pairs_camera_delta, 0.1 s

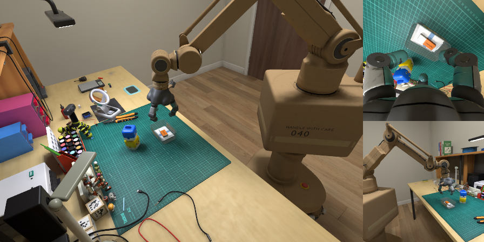R -88 -35 819, -6 81 59, 55 52 -65, 66, tips 0 -43 117, 37 21 117, -37 22 118. Camera 1327, -7 -80 -60

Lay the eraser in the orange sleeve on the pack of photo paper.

position x=+12 y=-34 z=-24 rotation rx=-0.7 ry=-5.0 rz=+6.6 grip=+22 thumb thumb_x=+0 thumb_y=-12 thumb_z=+2 index index_x=+11 index_y=+7 index_z=+2 middle middle_x=-11 middle_y=+6 middle_z=+2
